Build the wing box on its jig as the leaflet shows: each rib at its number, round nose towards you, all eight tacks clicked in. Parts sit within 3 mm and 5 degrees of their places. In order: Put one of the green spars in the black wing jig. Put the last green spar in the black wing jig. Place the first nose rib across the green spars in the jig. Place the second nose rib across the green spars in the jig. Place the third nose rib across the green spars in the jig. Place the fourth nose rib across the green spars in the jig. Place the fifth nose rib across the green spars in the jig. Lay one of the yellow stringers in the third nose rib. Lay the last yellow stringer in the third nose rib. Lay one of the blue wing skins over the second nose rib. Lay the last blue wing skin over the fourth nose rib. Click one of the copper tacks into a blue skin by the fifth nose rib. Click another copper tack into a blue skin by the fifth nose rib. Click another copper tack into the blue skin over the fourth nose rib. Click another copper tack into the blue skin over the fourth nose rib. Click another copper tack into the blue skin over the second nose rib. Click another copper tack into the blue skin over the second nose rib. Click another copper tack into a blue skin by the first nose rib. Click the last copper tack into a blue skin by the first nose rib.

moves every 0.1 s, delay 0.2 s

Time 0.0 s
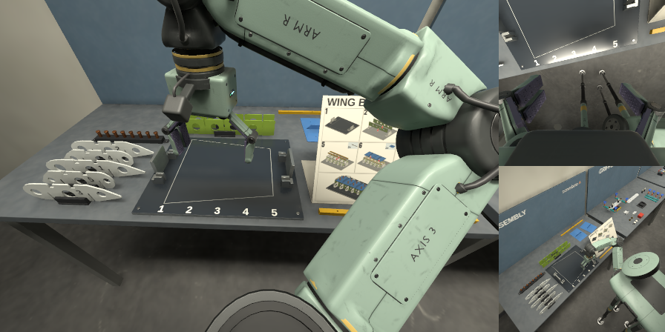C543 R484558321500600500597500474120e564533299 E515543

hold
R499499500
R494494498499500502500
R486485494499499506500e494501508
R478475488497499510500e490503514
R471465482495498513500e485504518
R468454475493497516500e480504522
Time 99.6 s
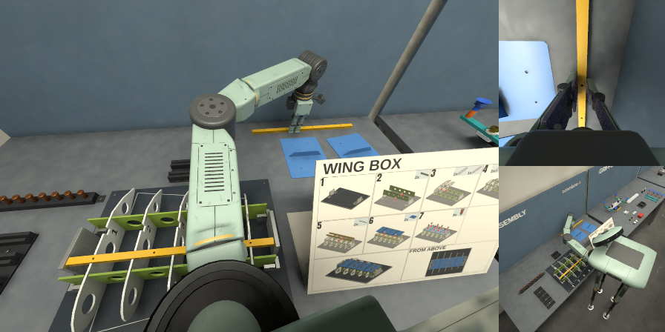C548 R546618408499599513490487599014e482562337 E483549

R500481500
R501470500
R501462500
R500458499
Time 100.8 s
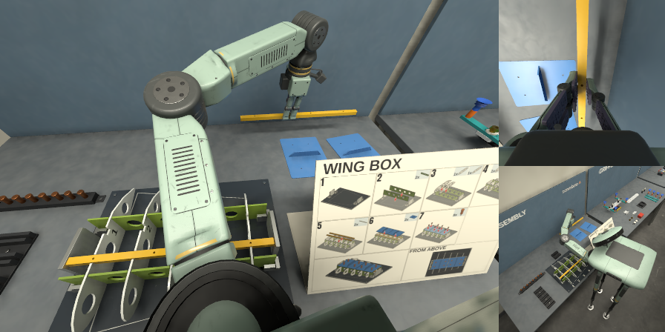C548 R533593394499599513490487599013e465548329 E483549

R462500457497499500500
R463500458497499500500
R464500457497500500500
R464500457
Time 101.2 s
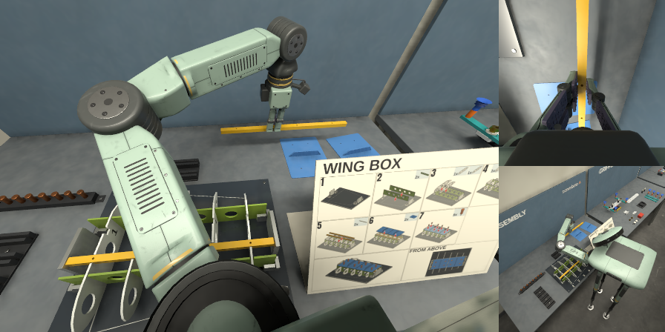C548 R518593376499599510490490599013e446548319 E483549

R464501458498500499500
R463501457497500499500
R464500458
R464499458497500500500
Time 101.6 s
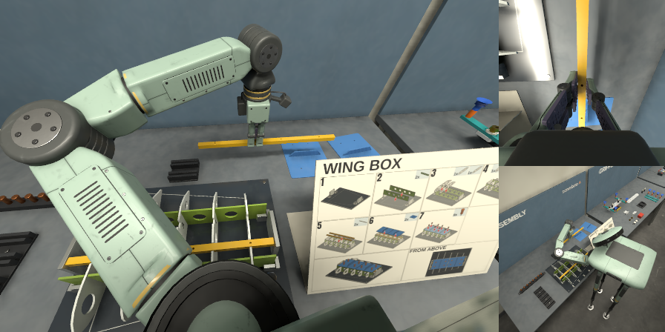C548 R503593359499600508490492599013e429549304 E483549

R463500457
R463500457498499500500e475504447
R464500458498499500500e480497442
R463500457497500500500e483502441
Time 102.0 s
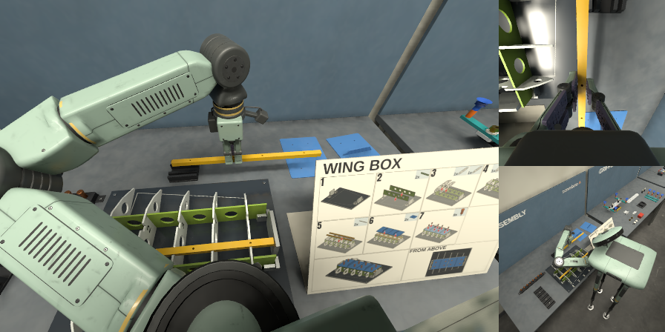C548 R488593341500600506491494599013e417552285 E483549

R463500457e487502436
R464500458498500499500e493501434
R464499458498499500500e499497430
R464499458498499500500e504499430
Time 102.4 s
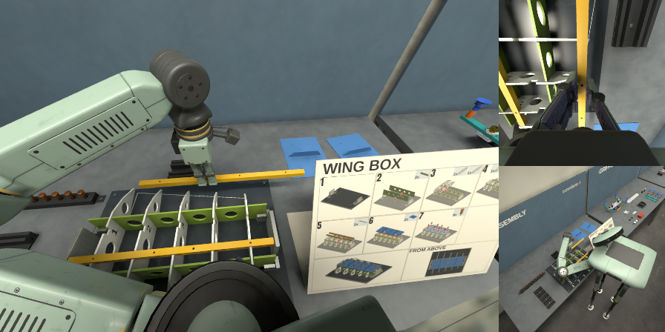C548 R472594324500600504491496599013e409553260 E483549

R466500460498500499500e510499432
R471501467498500499500e513498443
R476502472e512502456
R484504482e508504471
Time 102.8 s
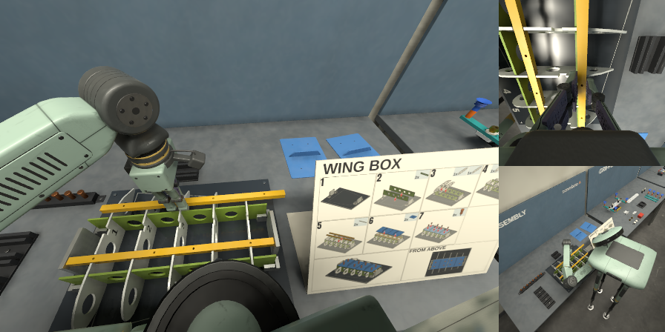C548 R458594307500600502490498599013e410553232 E483549

R491505490499500500500e506500483
R496504495e504498492
Re502498497
hold
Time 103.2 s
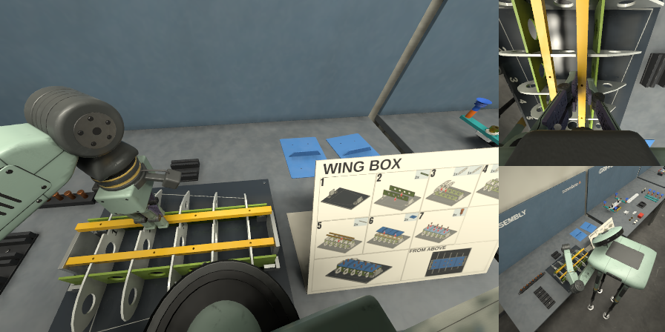C548 R450595298500600500490500600013e414553218 E483549

hold
R499504501
R499509501
R499510501
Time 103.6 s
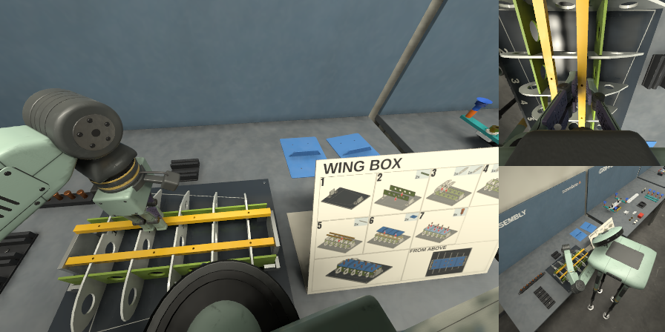C548 R450595298500600500490500600013e415553217 E483549

R500509500
R500507500
R500507500
hold
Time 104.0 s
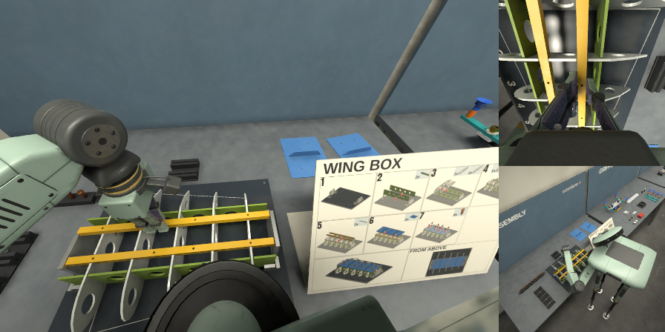C548 R450599298500600500490500600013e414555217 E483549

hold
hold
R500501500500500500510
R500501500500500500508
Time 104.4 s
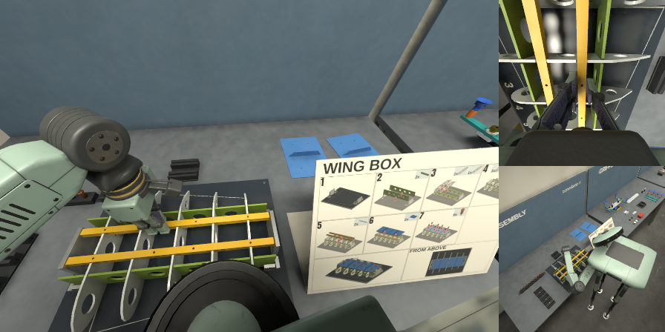C548 R450601298500600500490500600013e414556217 E483549

hold
hold
R500495500
R500486500
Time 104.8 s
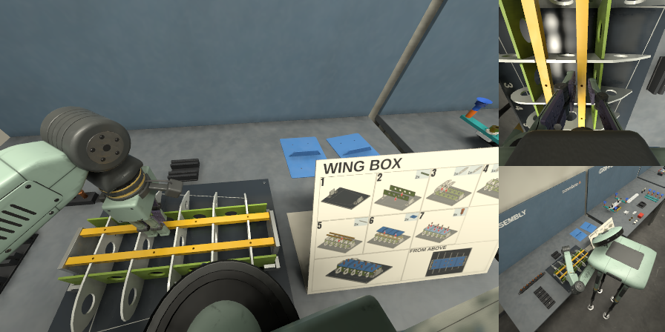C548 R450601298500600500490500600022e414556217 E483549

R508481505
R523483512500499500500
R537489520500499500504
R545498524500499500500e499469546
